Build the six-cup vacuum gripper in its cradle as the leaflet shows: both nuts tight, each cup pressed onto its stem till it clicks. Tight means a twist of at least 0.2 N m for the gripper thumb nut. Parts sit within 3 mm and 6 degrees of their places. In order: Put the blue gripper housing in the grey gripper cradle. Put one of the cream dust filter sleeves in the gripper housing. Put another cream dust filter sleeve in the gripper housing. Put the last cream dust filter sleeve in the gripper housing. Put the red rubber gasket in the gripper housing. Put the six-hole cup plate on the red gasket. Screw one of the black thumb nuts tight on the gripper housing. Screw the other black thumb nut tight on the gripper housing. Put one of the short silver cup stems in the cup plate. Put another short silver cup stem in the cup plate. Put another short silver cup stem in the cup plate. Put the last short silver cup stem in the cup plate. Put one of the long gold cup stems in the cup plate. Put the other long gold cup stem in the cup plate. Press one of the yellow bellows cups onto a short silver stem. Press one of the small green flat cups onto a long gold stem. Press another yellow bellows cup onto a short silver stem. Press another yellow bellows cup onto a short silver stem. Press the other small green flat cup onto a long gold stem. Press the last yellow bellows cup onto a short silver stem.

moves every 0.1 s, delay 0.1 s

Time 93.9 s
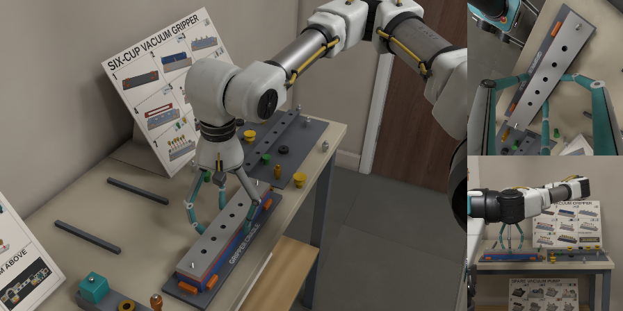C535 R490650413501600500412501548078t500453701i538523701m462523701e563566465

Rt500501499
R501497499m500499499
R502488501500498500500
R504479506500494500500t500501500
R512475521500482500500
R520478537500469500500e542496507
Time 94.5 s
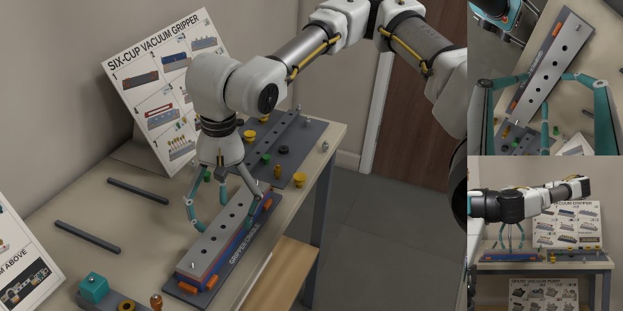C535 R490646415501600500410501544081t500453699i540524700m460523699e567564466

R527486550500459500500
R529491555500455500500
R530496557501454500500
R530497557501453500500
R530497557501453500500
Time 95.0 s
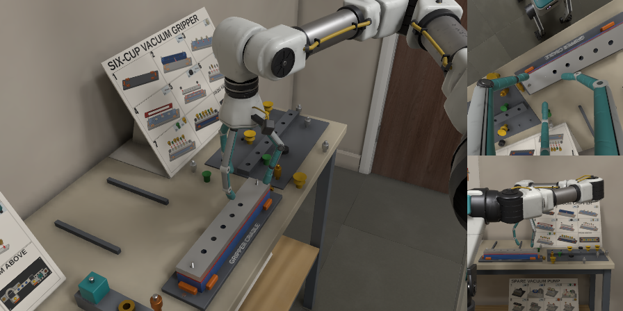C535 R502641438500600500402500482080t500454699i540524700m460523699e591567468

R531497557501453500500
R530497557501453500500
R530497557501453500500
R530498557501453499500
R530501556501453499500
